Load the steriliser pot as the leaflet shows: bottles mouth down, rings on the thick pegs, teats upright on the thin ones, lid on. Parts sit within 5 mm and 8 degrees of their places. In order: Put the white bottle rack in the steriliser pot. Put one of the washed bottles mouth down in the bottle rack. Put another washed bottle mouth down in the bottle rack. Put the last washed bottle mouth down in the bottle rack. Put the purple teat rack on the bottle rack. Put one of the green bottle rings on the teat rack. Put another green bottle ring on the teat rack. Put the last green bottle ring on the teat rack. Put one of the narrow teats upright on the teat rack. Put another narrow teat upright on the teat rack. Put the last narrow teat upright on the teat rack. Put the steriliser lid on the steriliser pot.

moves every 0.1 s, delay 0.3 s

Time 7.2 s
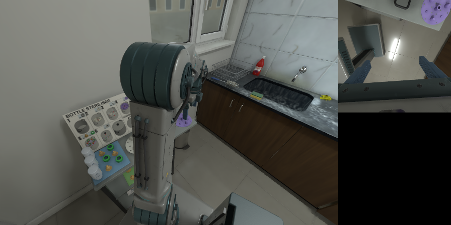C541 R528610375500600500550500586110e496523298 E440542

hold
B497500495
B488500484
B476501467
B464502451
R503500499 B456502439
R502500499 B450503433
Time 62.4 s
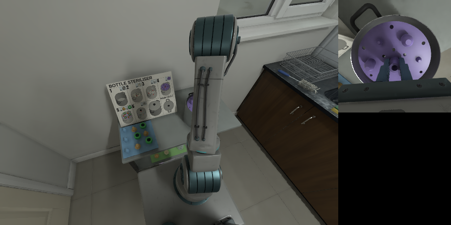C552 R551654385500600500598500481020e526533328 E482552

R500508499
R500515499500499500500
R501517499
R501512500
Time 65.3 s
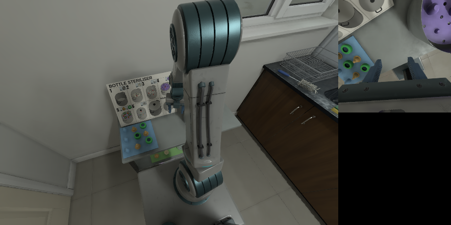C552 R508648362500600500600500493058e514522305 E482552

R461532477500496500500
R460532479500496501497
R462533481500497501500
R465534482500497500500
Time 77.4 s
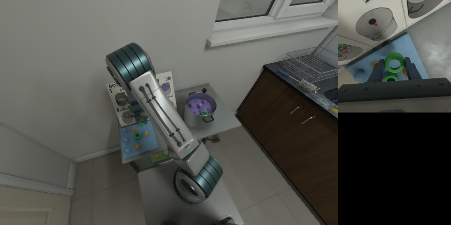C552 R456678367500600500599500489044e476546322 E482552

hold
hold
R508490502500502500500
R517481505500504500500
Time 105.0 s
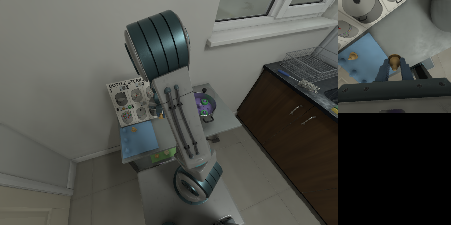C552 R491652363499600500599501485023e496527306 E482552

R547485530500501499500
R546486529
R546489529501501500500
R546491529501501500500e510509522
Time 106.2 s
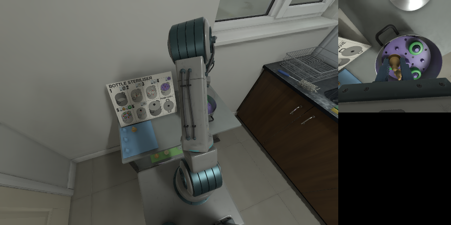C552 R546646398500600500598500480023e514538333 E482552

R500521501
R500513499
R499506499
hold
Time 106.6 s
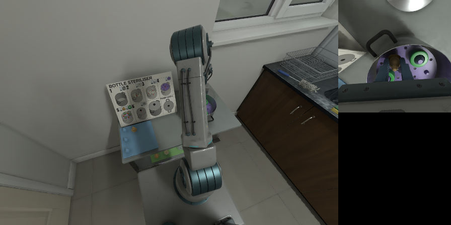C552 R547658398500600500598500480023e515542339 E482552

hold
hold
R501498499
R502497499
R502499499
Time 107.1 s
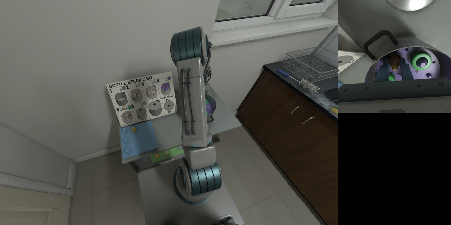C552 R547661398500600500598500480023e515544340 E482552

R500502499
hold
hold
hold
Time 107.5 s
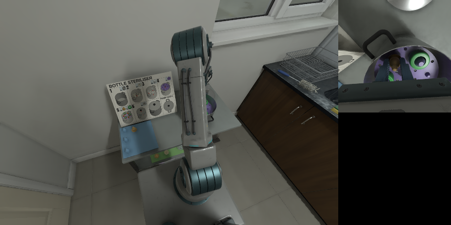C552 R547660398500600500598500480023e515543340 E482552

R500500500500500500514
R500500500500500500511
hold
hold
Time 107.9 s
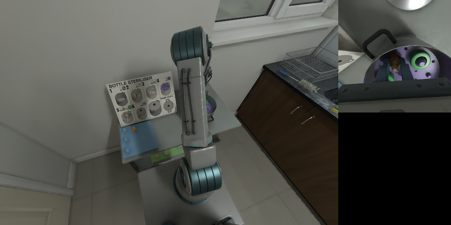C552 R547661398500600500598500480024e515544340 E482552

R500498500
R500487500
R500475500
R498467499
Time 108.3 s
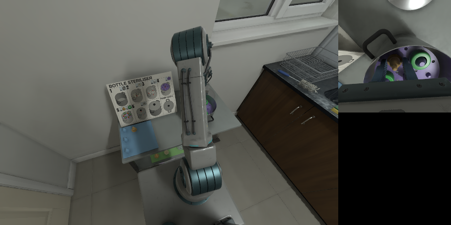C552 R547661398500600500598500480034e515543340 E482552

R495466497500500500505
R481474492
R466484485499499500500e483487478
R454493482499498500500e479489477
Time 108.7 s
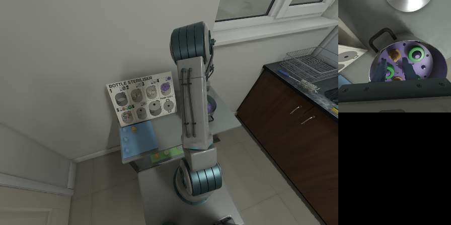C552 R546650398500600500598500480034e515539335 E482552

R449498481e480490478
R448502481500499500500e481492480
R448506482500499500504e481494483
R448509482e482497485
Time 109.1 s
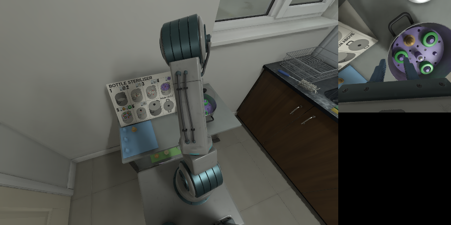C552 R531644392500600500598500482039e509533326 E482552

R448510482500499501500e481499487
R448513481500498501500
R447516480
R448520481500499500500
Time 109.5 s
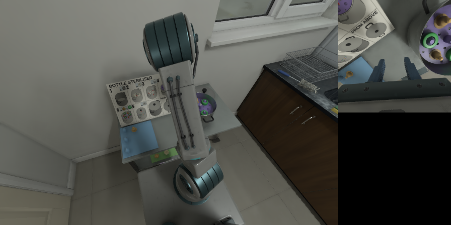C552 R506647383500600500599500483043e499531317 E482552

R451522481500499500503
R452523482
R452522483500499500496
R452522483500498500500
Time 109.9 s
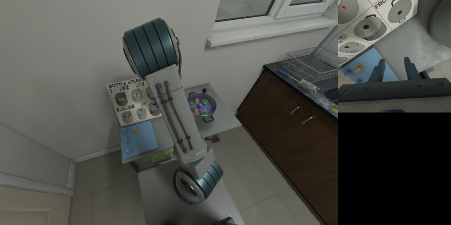C552 R487654375500600500599500485044e492532314 E482552

R452523484
R452524483500499501500
R451525483500499501500
R454525484
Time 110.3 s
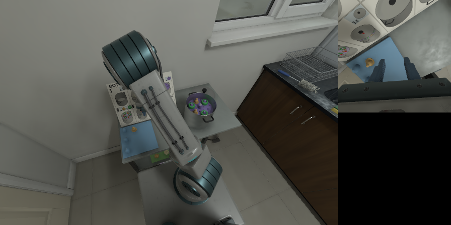C552 R464665367501600500599499487042e477539313 E482552

R460523487500499500500e473521494
R473516491e481515495
R486509494500499501500e490508498
R495504498e497502500
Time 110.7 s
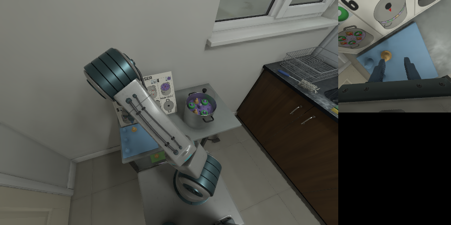C552 R446674361500600500599500488042e468545311 E482552

hold
hold
hold
R501509500
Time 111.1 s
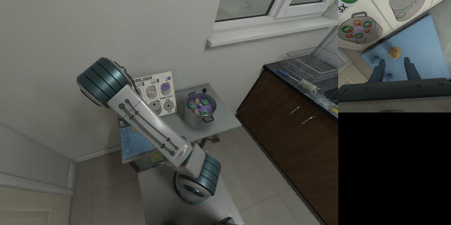C552 R440678359500600500599500489042e462550310 E482552

R501518501
R501522502
R501520503
R501516501
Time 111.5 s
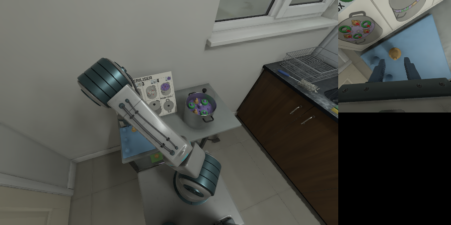C552 R441681359500600500599500489042e462550311 E482552

R501512500
R501506500
hold
hold
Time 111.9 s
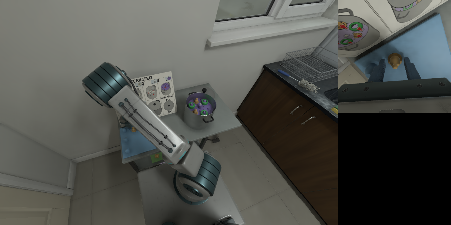C552 R441688360500600500599500489042e460556315 E482552

R500500500500500500469
hold
hold
hold
R500498500
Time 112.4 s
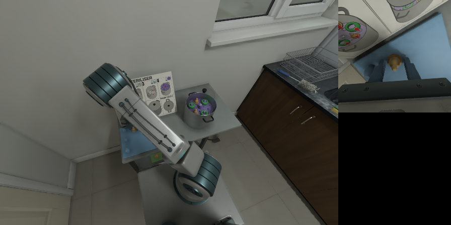C552 R441689360500600500599500489030e460557316 E482552

R500489499
R499477499
R499466500
R499461502
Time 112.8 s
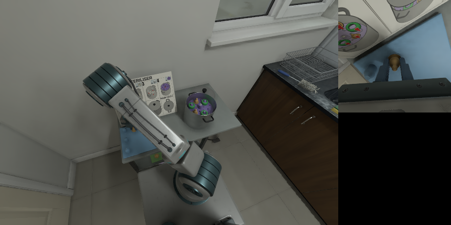C552 R441688360500600500599500489023e460556315 E482552

R500467502
R501477501
R501489500
hold
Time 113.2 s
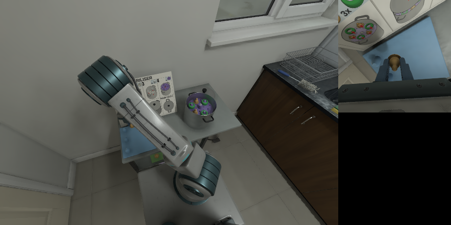C552 R441673360499600500599501489023e465547309 E482552

hold
hold
hold
R508492502
R518483504
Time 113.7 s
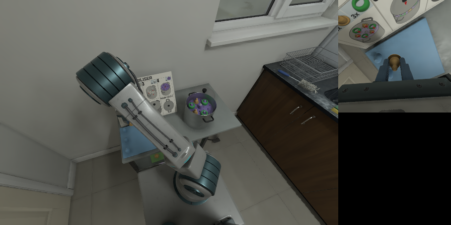C552 R441670360500600500599500489023e466546308 E482552

R533477505500501500500
R544476506
R550478507500501500500
R552482508
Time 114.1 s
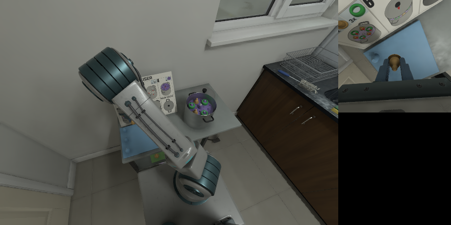C552 R446666361499600500599500489023e469543308 E482552

R553485510500501499500
R553486511e524488502
R553485510500501499500e524489501
R553485509500502500500e525490501
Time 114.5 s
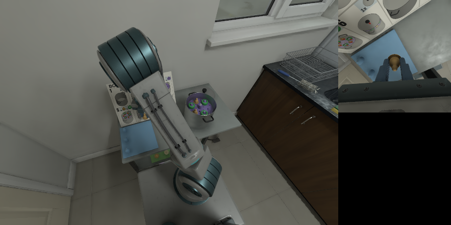C552 R467657364499600500599501487023e481534307 E482552

R554485509
R554486510
R554487510499501499500
R554488509
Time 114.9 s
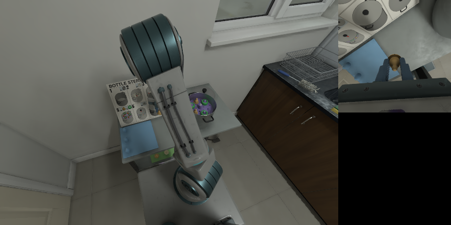C552 R490651369499600500599501485023e493529308 E482552

R553488509500501500500
R552487509
R553488509500501499500
R553490510500502499500
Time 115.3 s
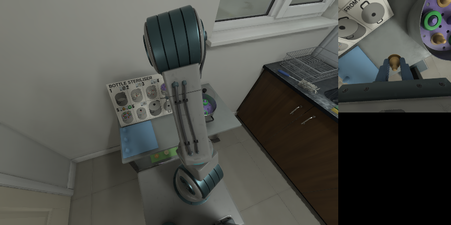C552 R516645373499600500599501484023e505526310 E482552

R554492510
R555495510500501500500
R554499511e514509521
R551504511500501500500e513512525
